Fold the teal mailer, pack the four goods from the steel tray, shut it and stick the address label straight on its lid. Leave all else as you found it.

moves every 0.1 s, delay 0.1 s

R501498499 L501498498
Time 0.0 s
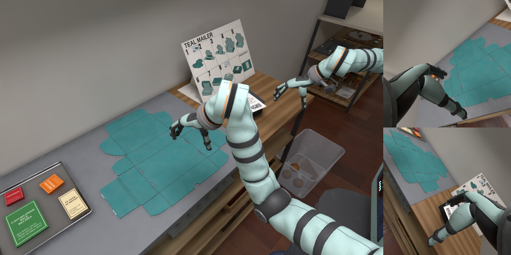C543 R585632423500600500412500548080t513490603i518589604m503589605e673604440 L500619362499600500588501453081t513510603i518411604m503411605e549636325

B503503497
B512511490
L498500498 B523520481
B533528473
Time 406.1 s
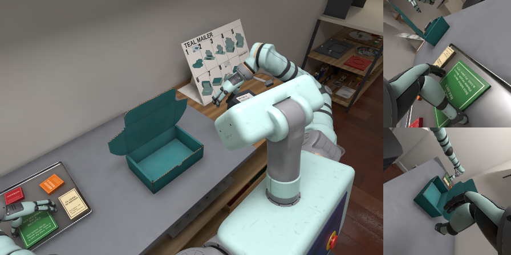C543 R526633423474596514419486443036t512515604i517564605m504564605e616633434 L381678334500600505430504429081t513517600i518405601m504404602e427639285

L501502499t500489505i500512504m500513503
L501502499t500493502i500505502
Lt500498501
Lt500493503i500506502m500499500
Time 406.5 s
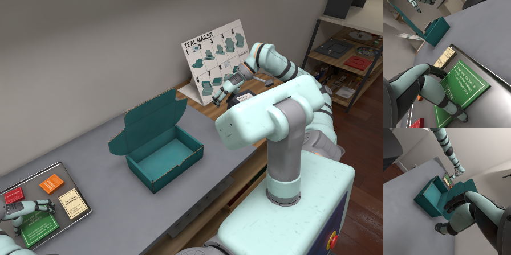C543 R527633423474596514419486443036t512515604i517564605m504564605e616633434 L382678334500600506430504429081t513515602i518412605m504409604e427639285

Lt500488504i500509502m499500500
L500502498t500484504i499511502m500501500
Lt500485504
L501503499499500500500m500502501
Lt500487503m500503501
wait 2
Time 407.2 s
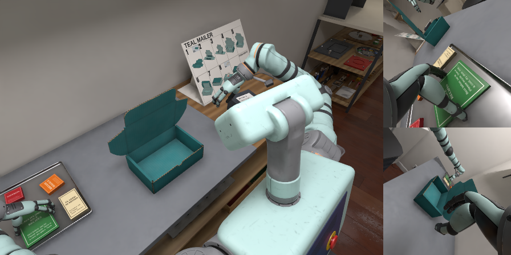C543 R526633423474596514419486443036t512515604i517564605m504564605e616633434 L381678334500600505430503429081t512513602i518414605m503409604e427639285

L501501499
L501499499
L501497498
L501496498
L502495499
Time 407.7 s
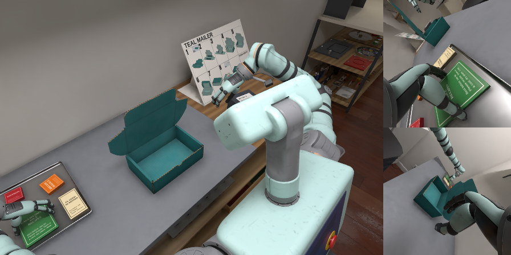C543 R526633423474596514419486443036t512515604i517564605m504564605e616633434 L381677334500600504430503429081t512512603i518413605m503411604e427639285

L502494499
L501494499
L501494499
L502494500
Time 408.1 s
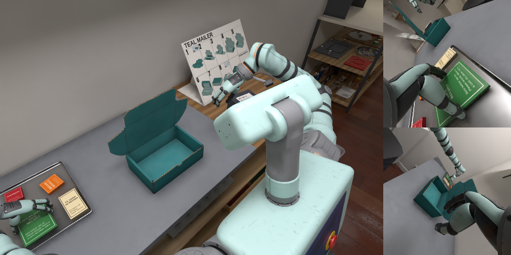C543 R526633423474596514419486443036t512515604i517564605m504564605e616633434 L381675334500600504430503429081t512512603i518413605m503411604e427638285

L502495500
L502496499
hold
hold
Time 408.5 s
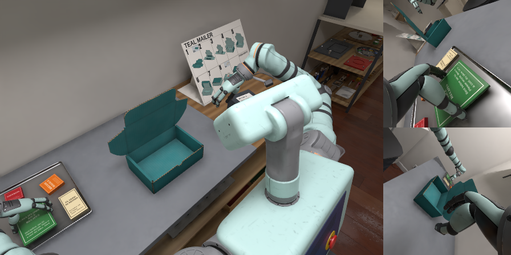C543 R526633423474596514419486443036t512515604i517564605m504564605e616633434 L381674334500600504430503429081t512512603i518413605m503411604e427637285

Lt501489503
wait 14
Lt501489503i500512503
L503497499
L507492499
L511487498501500501500
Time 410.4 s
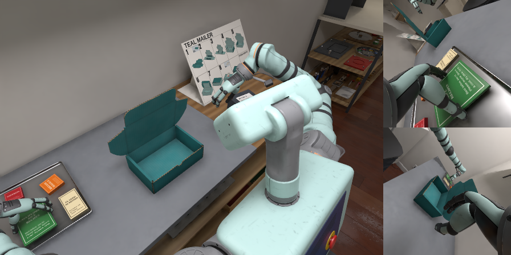C543 R526633423474596514419486443036t512515604i517564605m504564605e616633434 L382674334500600504430503429081t513512603i518413605m503411604e427637283

L515486498
L516488499501500501500
L517490501
L519492502501500500500
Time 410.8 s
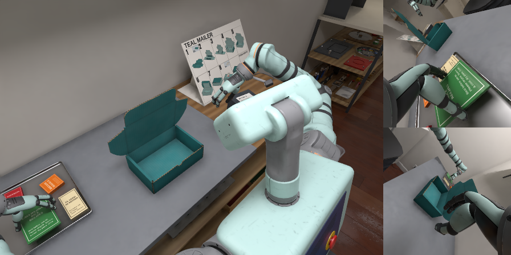C543 R526633423474596514419486443036t512515604i517564605m504564605e616633434 L387669334497600505430502429081t513512603i518414605m503412604e428638274

L522493503
L523493503501500500500
L525492504502500500500
L526493505
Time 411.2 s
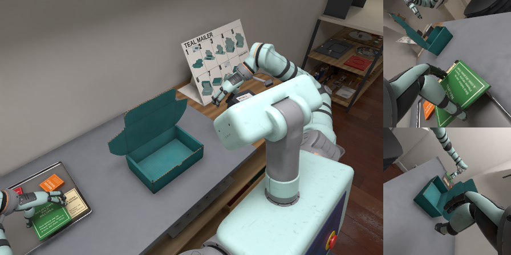C543 R526633423474596514419486443036t512515604i517564605m504564605e616633434 L396666336496600506430502429081t513512603i518414605m503412604e429638267

L526494506
L526494507501500500500
L527493507
L527491507501500500500
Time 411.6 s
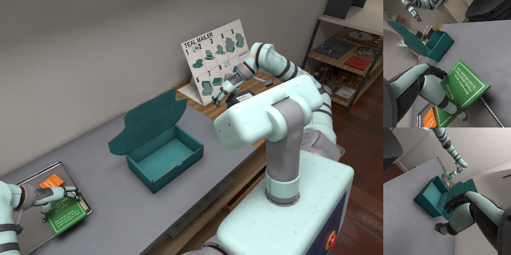C543 R526633423474596514419486443036t512515604i517564605m504564605e616633434 L408664339496600507430502429081t513512603i518414605m503412604e430638262

L527490507
L527490506501499500500
L527490506
L528490506501500500500
